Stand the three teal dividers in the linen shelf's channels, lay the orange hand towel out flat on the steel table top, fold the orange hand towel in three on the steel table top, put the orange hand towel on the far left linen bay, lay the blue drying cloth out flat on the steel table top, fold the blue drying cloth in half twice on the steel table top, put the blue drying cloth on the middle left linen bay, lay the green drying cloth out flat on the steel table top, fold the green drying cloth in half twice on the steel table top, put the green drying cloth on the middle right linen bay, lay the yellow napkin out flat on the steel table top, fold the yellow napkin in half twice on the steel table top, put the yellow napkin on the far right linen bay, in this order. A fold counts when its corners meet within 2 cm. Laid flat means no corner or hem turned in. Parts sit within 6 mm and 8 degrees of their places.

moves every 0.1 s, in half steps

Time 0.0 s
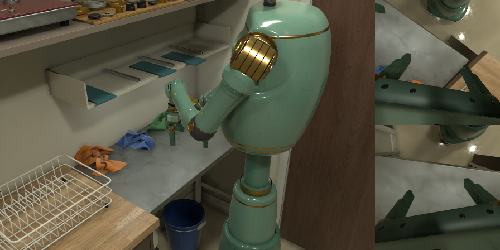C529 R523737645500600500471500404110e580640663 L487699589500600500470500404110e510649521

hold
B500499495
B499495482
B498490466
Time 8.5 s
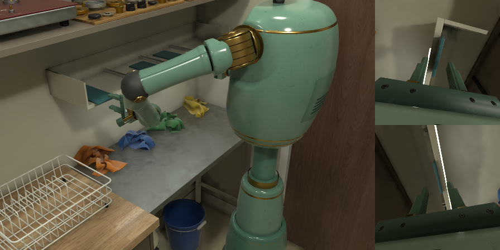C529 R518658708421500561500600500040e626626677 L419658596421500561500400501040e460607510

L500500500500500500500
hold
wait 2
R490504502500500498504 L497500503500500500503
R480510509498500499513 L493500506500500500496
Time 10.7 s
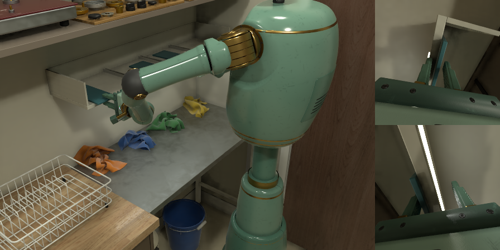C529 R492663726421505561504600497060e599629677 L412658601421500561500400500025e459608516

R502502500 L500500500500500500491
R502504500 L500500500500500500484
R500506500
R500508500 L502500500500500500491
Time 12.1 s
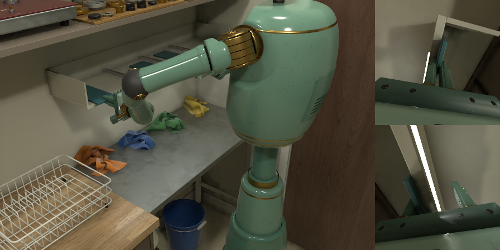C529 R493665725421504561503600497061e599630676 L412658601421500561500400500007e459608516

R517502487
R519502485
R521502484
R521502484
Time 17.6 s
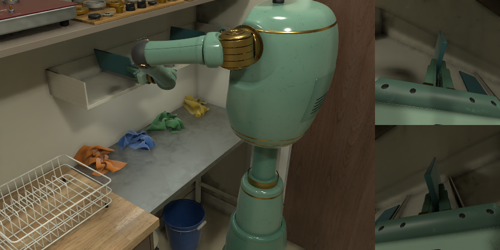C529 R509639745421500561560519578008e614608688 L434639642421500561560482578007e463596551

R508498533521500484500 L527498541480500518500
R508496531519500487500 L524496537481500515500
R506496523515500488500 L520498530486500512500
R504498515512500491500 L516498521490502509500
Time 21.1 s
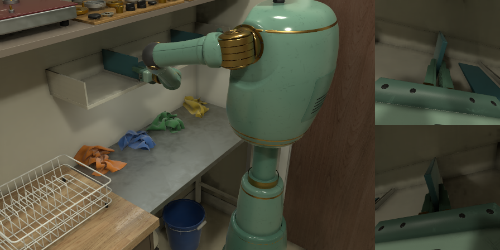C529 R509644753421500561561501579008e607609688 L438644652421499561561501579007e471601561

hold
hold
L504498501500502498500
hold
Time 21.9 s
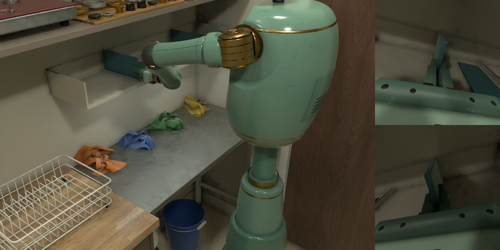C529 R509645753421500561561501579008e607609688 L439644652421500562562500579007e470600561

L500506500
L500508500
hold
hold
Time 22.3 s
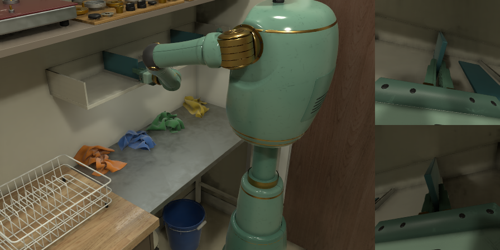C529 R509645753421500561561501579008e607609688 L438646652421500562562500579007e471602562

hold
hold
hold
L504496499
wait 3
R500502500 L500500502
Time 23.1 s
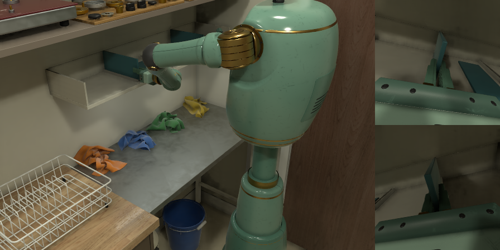C529 R509645753421500561561501579008e607609688 L439645652421500562562500579007e471601562

R500504500 L500502502
R500504500 L500504500
R500502502 L502504500
R500502502 L500502500
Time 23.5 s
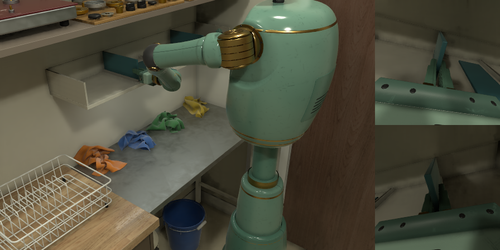C529 R508646753421500561561501579008e606610688 L438646652421500562562500579007e471602562

R500502502
R500504502 L500502502
L500502502
L500502500
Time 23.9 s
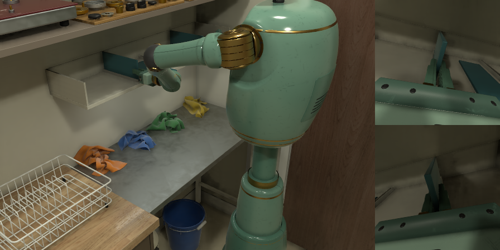C529 R508646753421499561561501579008e605610687 L438647653421500562562500579007e472603562

R500500502
hold
hold
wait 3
L500502500
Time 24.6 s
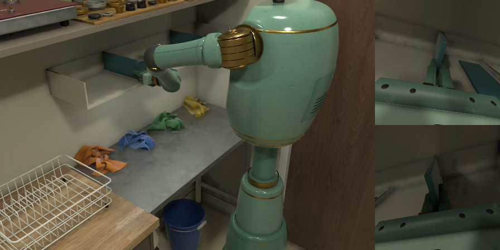C529 R508646753421499561561501579008e605611687 L438647653421499562562500579007e472603562

hold
hold
L502500500498500499500
hold
L500500502
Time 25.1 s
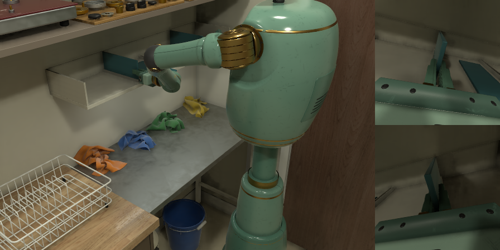C529 R508646753421499561561501579008e605611687 L438647652421499562562500579007e472603562

R500500502 L499502502
hold
R499500502 L499504502
R499502504
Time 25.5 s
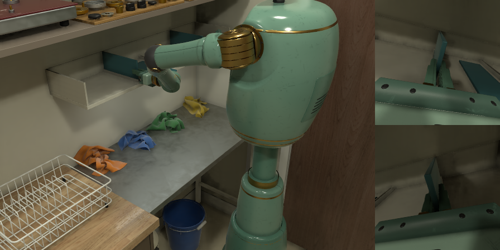C529 R508646754421499561561501579008e604611687 L438647653421499562562500579007e472603563

R499502504 L499504502
R499502504
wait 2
R499500502 L499502502
R499498502 L499500502
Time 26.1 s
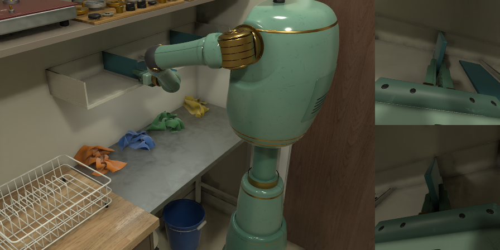C529 R507647754421499561561501579008e604611687 L438647653421499562562500579007e472603563

R500496502 L499498502
R500494502 L499496502
R500492502 L499494502
R502492501 L499494502
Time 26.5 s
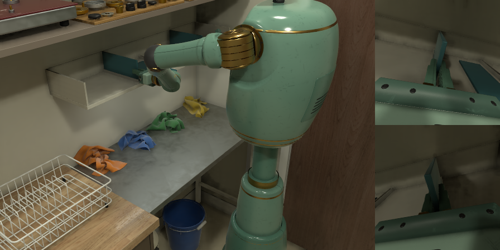C529 R507646754421500561561501579008e604610687 L438647653421500562562500579007e472603562

L499494502
hold
hold
hold
R500500502 L499498502
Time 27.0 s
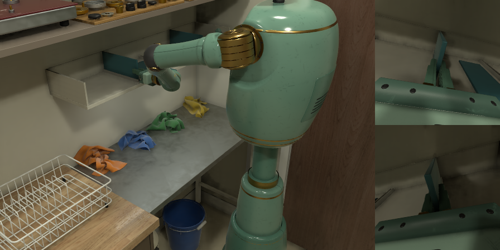C529 R507645754421500561561501579008e605610687 L438647653421500562562500579007e472602562

R500504502 L499502502
R500506502 L497504503
R500506502 L499504502
L499502502
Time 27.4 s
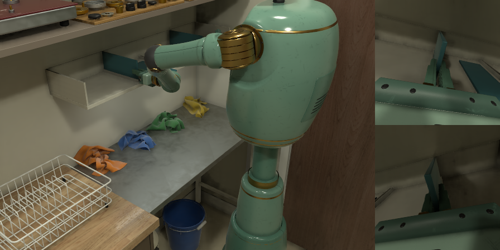C529 R507646754421500561561501579008e604611687 L438647653421499562562500579007e472603563

R502502501 L499502502
hold
hold
R500502502501500498527 L499502502500500498528
hold
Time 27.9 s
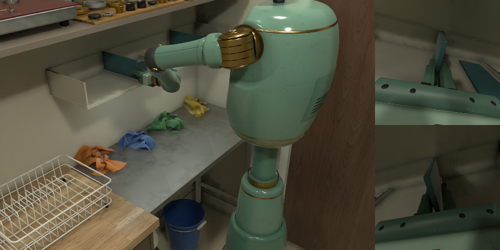C529 R508647754421500561561500579033e604611687 L438648653421500562562500579028e472603563

hold
hold
hold
hold
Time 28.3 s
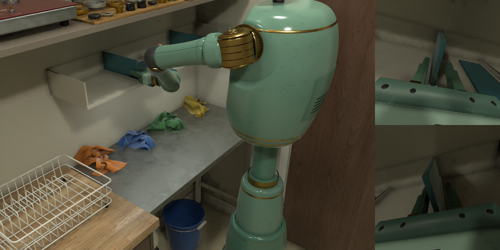C529 R507647754421500561561500579035e604611687 L437648653421500562562500579035e472603563

hold
hold
R501498498
hold
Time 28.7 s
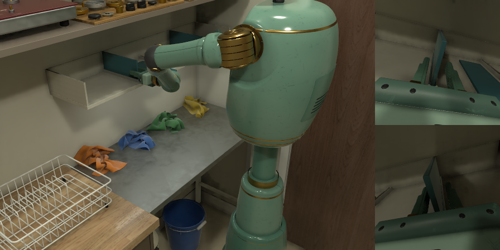C529 R507647754421500561561500579035e604611687 L437648653421500562562500579035e472603563

hold
hold
hold
R509500494500500500504 L505500495
R517498485 L512498489500500500504
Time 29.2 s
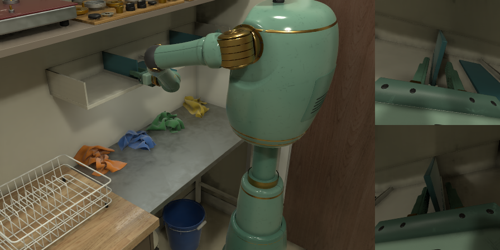C529 R508647754421500561561500579039e605610687 L438648653421500562562500579035e472603562

R528496478 L520496482
R534494471 L528494478
R543494466 L531494476e488496486
R545492466 L531492476e491496488
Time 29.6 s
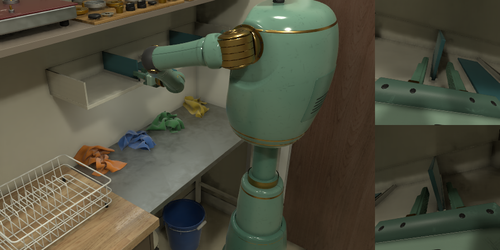C529 R515646748421500561561500579039e615609688 L443647649421500562562500579039e470603559

R541494467 L531494478
R536494470500500502504 L528494478
R527498477 L522498482
R518498483 L513496486
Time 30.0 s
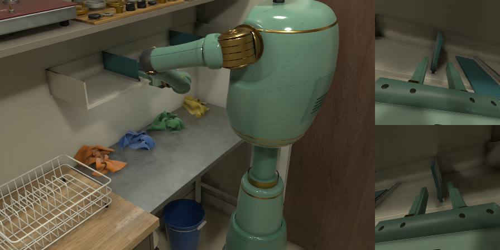C529 R523645742421500562562500579043e624606687 L449646644421500562562500579039e468604556

R508498492500498500497 L507498494
hold
hold
hold
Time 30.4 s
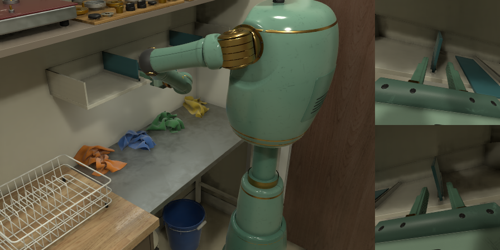C529 R524645741421500561561500579040e625606687 L450646644421500562562500579039e468604556

hold
hold
R497500486495500503500 L500500494498500499506
R493502473489500507500 L501500487497500497500
R490502461486500512500 L500500484497500495500
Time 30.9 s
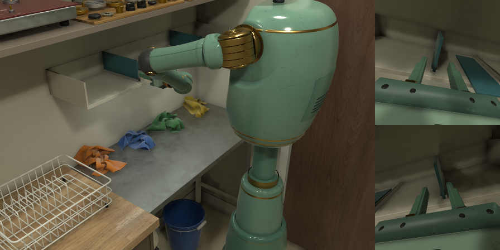C529 R523645738421500561561505579040e625606687 L450646643421502562562500579045e467604555

R485502450481500515500 L498500478494500493505
R483504440478500518500 L499500473494500493500
R482506437474500521500 L499502473494500491505
R480506437474500521500e489514497 L499502471494500491500
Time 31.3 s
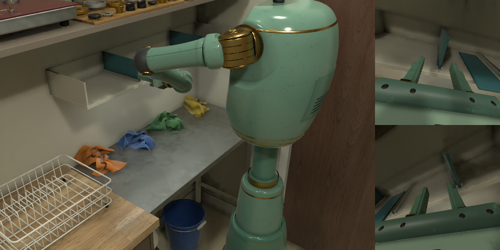C529 R520646726421500561559526577040e625609686 L450646637422509561562500579055e464601550

R478506439474500521500 L497502472494500491505
R476506440474500521500 L495502472494500491500
R475510442474500521500 L495502472492498492505
R473510445474500521500 L494500470492498492500e487480481
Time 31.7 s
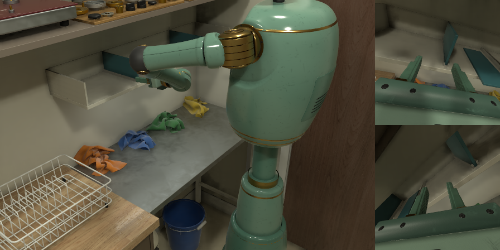C529 R515648713421500561553549569040e622614684 L449647631422517560561500579065e462598545

R472508447474500521500 L493500471494500491505
R468506448474500521500 L492502469494500491500
R466506449474500521500e470528489 L492502469494500491506
R464504449474500521500 L494504467491500490500
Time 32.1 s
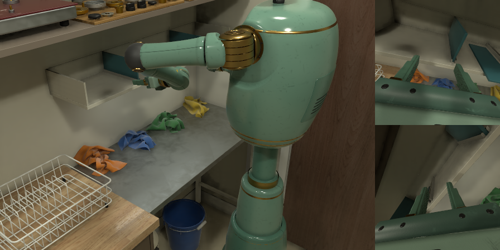C529 R509650702421500561544569557040e617621682 L448647625424525560562500579076e459594539

R463506452474500521500 L494504467491500490507
R463508452474500521500 L494504467491500488500
R465508453474500519500 L494502469491498488506
R463512452474498519500 L490500468491498488500
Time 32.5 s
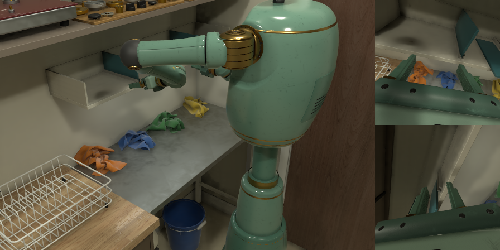C529 R501652692421500561532585541040e610629677 L446648618426536557561500579089e457590533

R461512454474500521500 L488500468491500488506
R463514454474500521500 L489500466491500488500
R463512454474500521500e463530470 L491500463491500488507
R461512454474500521500e459528469 L491500463491500488500
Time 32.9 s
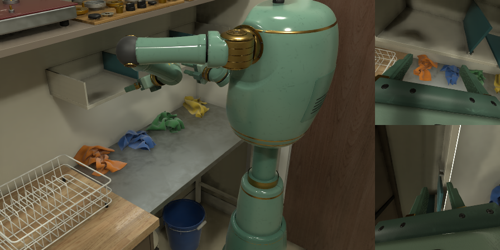C529 R492655682421500561518596523040e602637670 L444648610430546554561500579102e456585525

R458510455474500521500e460528465 L489500466491500490505
R460512459476500519500e476516477 L488502468491500490500e499496457
R464510466479500516500e467520467 L488502470491500490503e501506454
R473508474485500512500 L492500475494500491500e501502465
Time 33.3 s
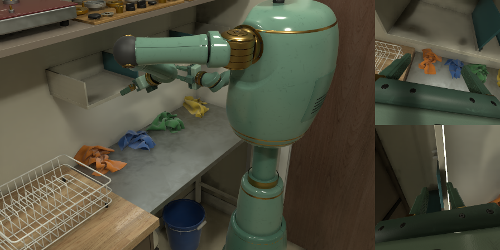C529 R484657673421500561504600506040e594642663 L441649603434555551561500579110e455583516

R481506482488500509500 L496498483497500495500
R492504492 L498498492
hold
hold
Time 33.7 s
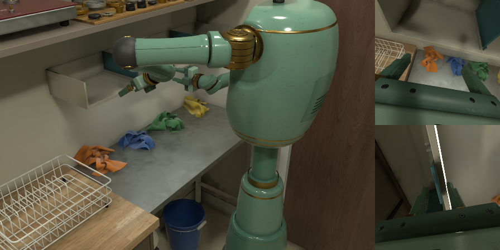C529 R481658671421500561500600500040e591644660 L441649601435557550561500579110e455582513

hold
R496498499
R490498502500500500497
R483498506500500500507
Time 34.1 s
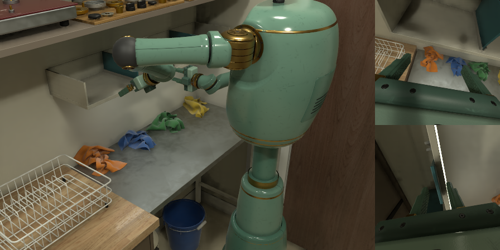C529 R480658671421500561500600500037e591644660 L441649601435557550561500579110e455582513

R478500510500500500496
R476500512
R475500515498500500495
R477500516
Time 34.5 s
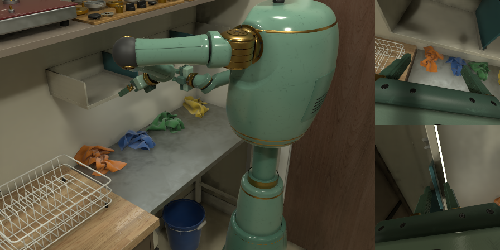C529 R475658674421500562500600500028e586643660 L441649601435557550561500579110e455582513

R481500515500500500497
R486498512
R492500508
hold
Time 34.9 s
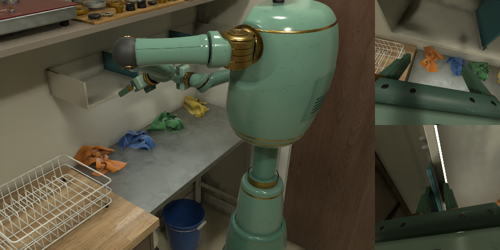C529 R471659676421500562500600500025e583642659 L441649601435557550561500579110e455582513

hold
hold
R500498500500500500475
hold
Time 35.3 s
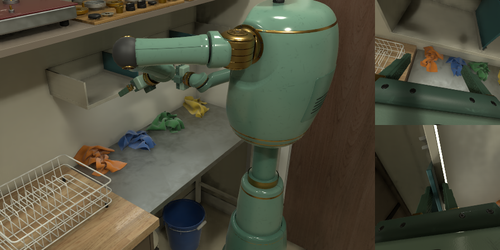C529 R471658676421500562500600500009e583641659 L441649601435557550561500579110e455582513

hold
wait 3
R502494500503500497500
R502484500505500495500
R500472502509500494500
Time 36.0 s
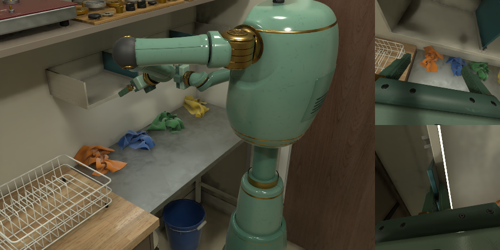C529 R471657676421501561502600502007e583641660 L441649601435557550561500579110e455582513

R501464506513500493500
R501466506516498490500
R501470506518498489500e499480521
R502476508521500486500e497480519
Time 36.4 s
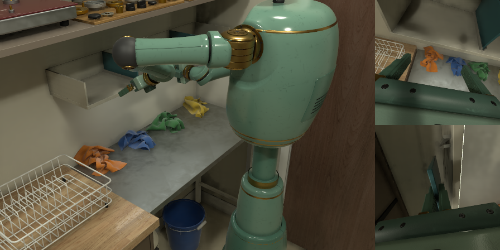C529 R471650678421500561510599512007e583638664 L441649601435557550561500579110e455582513

R502480508525502483500
R502480510524500481500
R505480511524500481500
R505482513525500483500
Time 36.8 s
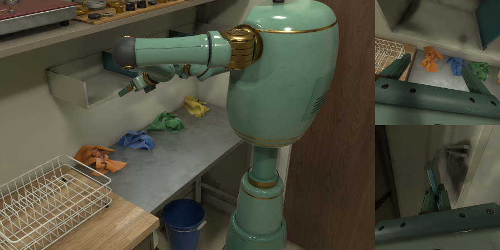C529 R472646680421500561523593530007e583634668 L441649601435557550561500579110e455582513

R507484513525500483500
R508484515525500483500
R508486515524500481500
R506486515522500482500
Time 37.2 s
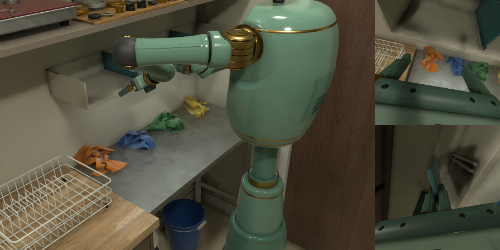C529 R473644683421500561535582546007e584630672 L441649601435557550561500579110e455582513

R506484515522500482500
R506486515525500483500e501476520
R506488517525500483500
R506490517524500481500
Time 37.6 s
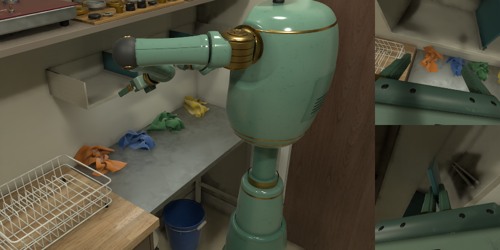C529 R474641686421500561544569558007e585626676 L441649601435557550561500579110e455583513

R506490517524500481500
R506492517523500484500
R506496517523500484500
R507496519524500481500
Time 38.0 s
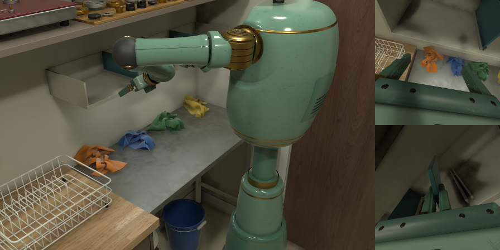C529 R475640691421500561553548570007e586622678 L441649601435557550561500579110e455583513

R507496519524500481500
R505496519524500481500
R505498519524502481500
R503500520525502483500
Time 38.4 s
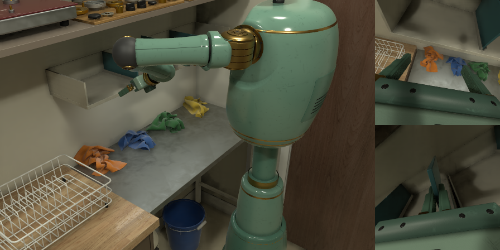C529 R476639695421500561559526576007e586618681 L441649601435557550561500579110e455583513

R501504520523500484500
R501504520521500484500e496480507
R500506516519500485500
R499506513515500488500 L502500500
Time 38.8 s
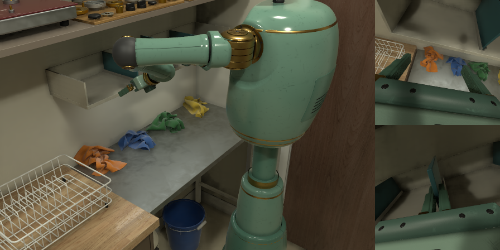C529 R476641699421500561561506579007e585615682 L441649601435557550561500579110e455582513

R498506509510500491500
R499500504505500497500
hold
hold
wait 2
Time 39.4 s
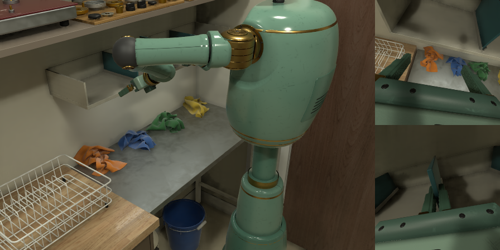C529 R476642701421500561561500579007e585614682 L441649601435557550561500579110e455582513

R500502500
R498506500
R498508500
R499508502
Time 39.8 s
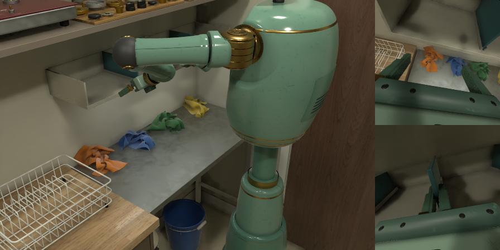C529 R475643701421500561561500579007e584615682 L441649601435557550561500579110e455582513

R499506502
R499504502
R496506501
R497506503
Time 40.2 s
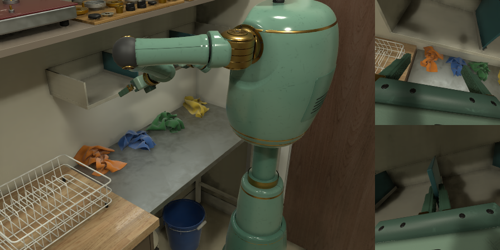C529 R474645702421500561561500579007e583615681 L441649601435557550561500579110e455582513

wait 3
R501498498
hold
R500500500
R499502502
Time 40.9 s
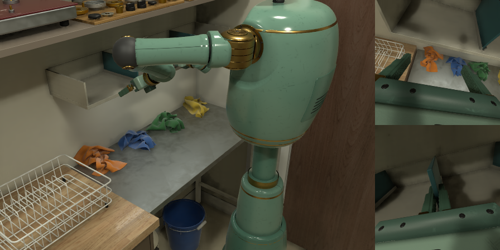C529 R474645702421500561561500579007e583616681 L441649601435557550561500579110e455582513

R497504503
R499504502
R499502502
R499502502
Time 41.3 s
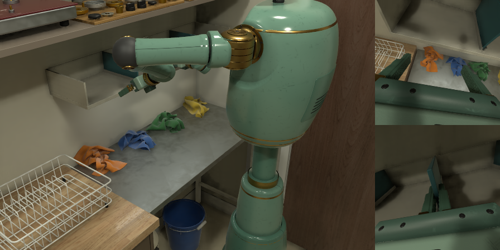C529 R473646703421500561561500579007e582616680 L441649601435557550561500579110e455582513

R500504502
R499506502
hold
hold
